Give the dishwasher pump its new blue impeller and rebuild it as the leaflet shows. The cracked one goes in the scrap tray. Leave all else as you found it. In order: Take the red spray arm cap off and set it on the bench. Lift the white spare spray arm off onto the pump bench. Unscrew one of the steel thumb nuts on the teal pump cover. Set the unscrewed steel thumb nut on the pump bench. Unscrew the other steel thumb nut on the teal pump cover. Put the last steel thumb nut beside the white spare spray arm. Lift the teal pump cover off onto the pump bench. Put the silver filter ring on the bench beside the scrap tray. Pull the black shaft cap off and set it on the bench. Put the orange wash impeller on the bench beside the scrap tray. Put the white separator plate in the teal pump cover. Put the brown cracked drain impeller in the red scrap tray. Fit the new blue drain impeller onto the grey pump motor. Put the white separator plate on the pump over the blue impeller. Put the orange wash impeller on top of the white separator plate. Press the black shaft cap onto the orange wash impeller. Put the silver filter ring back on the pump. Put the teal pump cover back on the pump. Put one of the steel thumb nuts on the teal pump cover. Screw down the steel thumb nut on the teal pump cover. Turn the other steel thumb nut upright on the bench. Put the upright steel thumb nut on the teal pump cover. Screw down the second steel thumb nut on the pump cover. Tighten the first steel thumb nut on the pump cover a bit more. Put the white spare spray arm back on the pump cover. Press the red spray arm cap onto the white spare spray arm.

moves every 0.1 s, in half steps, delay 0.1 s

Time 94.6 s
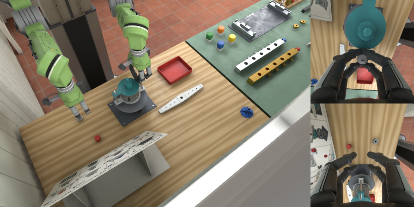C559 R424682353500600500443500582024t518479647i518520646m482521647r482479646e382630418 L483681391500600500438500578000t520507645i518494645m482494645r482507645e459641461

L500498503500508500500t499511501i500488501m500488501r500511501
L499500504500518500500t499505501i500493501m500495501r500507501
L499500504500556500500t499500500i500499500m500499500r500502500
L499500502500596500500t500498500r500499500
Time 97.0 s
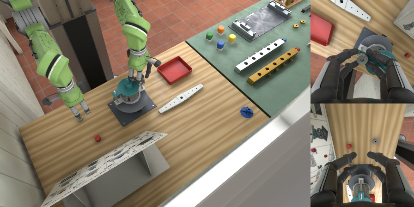C559 R424682353501600500443500582024t518479647i518520646m482521647r482479646e382631418 L483681392500600501434500425017t519516647i518483646m482483647r482516647e458626464

Re501498498 L499498502500622500500e501502498
L499498502499614502500
L499500502499572502500
L500498503500526500500
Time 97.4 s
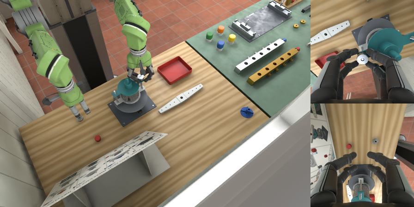C559 R424682353501600500443501582024t518479647i518520646m482521647r482479646e382631418 L483680391500600500400500498017t519516647i518483646m482483647r482516647e458625464

hold
hold
L499500502500498500500t500497500i500502500m500503500r500497500
L499500502500496500500t500495500i500505500m500505500r500495500
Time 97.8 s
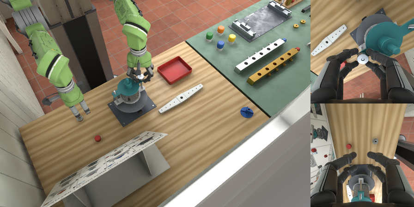C559 R424682353501600500443500582024t518479647i518520646m482521647r482479646e382631418 L483680391500600501400500503017t519516647i518483646m482483647r482516647e458625464

L499498502500494500500t500495500r500495500
L500498503498494499500t500495500i500505500m500505500r500495500
L500498503498492499500t500495500i500505500m500505500r500500499
L500498503500482500500t500497500i500505500m500505500r500500499
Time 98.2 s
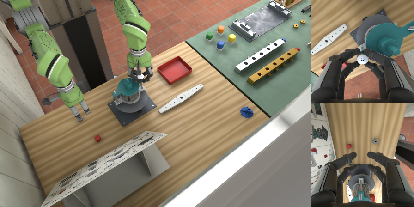C559 R424682353501600500443500582024t518479647i518520646m482521647r482479646e382631418 L483681391500600500400500498006t519511647i518488647m482489647r482513647e458626465

L500500503500444500500t500500499i500501500m500505500
L500500503500402500500t500496498i500504498m500504498r500494498
L499498502500382500500t500490495i500510495m500511494r500487495
L499498502500378500500t500485494i500517492m500517491r500480492
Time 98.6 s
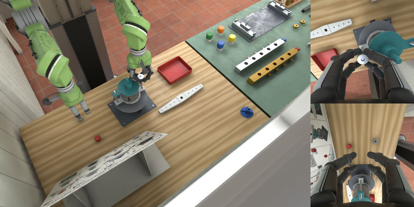C559 R424682353501600500443500582024t518479647i518520646m482521647r482479646e382631418 L483681392500600501413500451003t519510647i518491646m482491647r482513646e458629464

L500498503500378500500t500486493i500518491m500519490r500480491
L500496503498378499500i500515493r500484493
L502496501498378499500m500518491r500487494
L502496501500378500500i500516492m500517491r500485492
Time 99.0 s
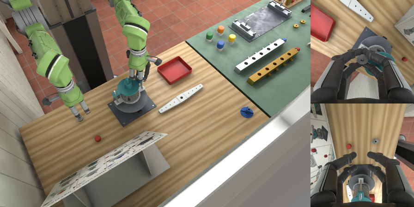C559 R424682353501600500443500582024t518479647i518520646m482521647r482479646e382631418 L482681392500600500484500401000t519506645i518494645m482494645r482507645e458634464

L502496501500378500500r500485493
L502496501500378500500
L502496501500378500500
L503496502500378500500
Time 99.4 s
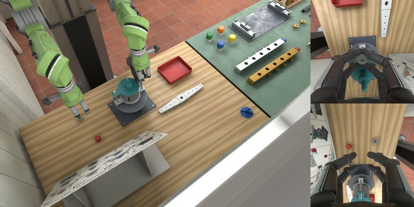C559 R424682353501600500443500582024t518479647i518520646m482521647r482479646e382631418 L481681392499600500567500425000t519506645i518494645m482494645r482506645e459638462

L503496502498380499500
L502496501498380499500e502506497
L503496502500378500500
L503496502500378500500e505500493
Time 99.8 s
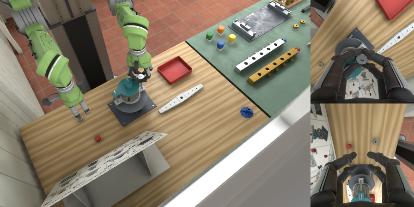C559 R424682353501600500443500582024t518479647i518520646m482521647r482479646e382630418 L481681391500600499600500505000t520506645i518494645m482494645r482506645e459641462

L503496502500378500500e503498495
L503496502500378500500e502496497
L503496502500378500500e502498497
L502496504498378499500e501496498
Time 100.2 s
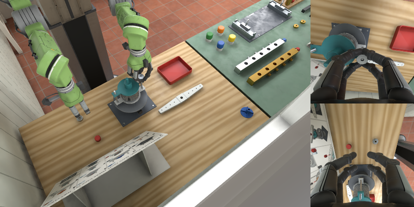C559 R424682353501600500443500582024t518479647i518520646m482521647r482479646e382630418 L481681390500600500559500581000t520506645i518494645m482494645r482506645e459641461

L502496504498378499500e501500498
L502496504500378500500e502500497
L502496504500378500500e503498495
L500496503500388500500
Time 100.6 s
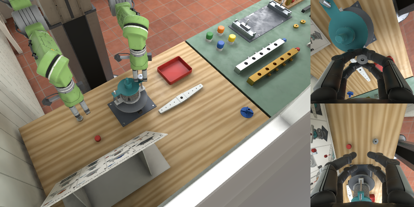C559 R424682353501600500443500582024t518479647i518520646m482521647r482479646e382630418 L482680390500600500474500597000t520506645i518494645m482496645r482505644e459641461

L500496503500428500500
L500492503
L500494503498496499500
Lt499492497i500510495m500509496r500492496
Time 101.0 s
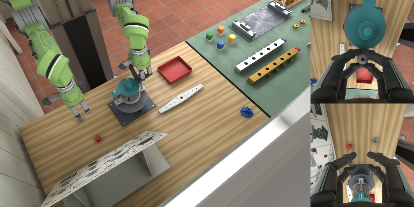C559 R424682353501600500443500582024t518479647i518520646m482521647r482479646e382630418 L483679391500600501436500577000t520506645i518494645m482496644r482505644e459641461

hold
Li500511495
R502496504t500498500i500503501m500502500r500498500 L499494502
R514480512e508500496 L500476503
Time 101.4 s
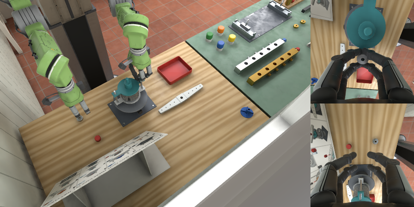C559 R424682353501600500443500582024t518479647i518520646m482521647r482479646e382630418 L483679391501600500436500577000t520505646i518493645m482496645r482506644e459641461

R528462520t500498500i500503500 L507456505500504500500
R542446527499498502500 L525456513500524500500
R549438534e526490494 L550468523502548501500
R556436539 L577486532502574501500t498491496i500513495m500511495r500490496
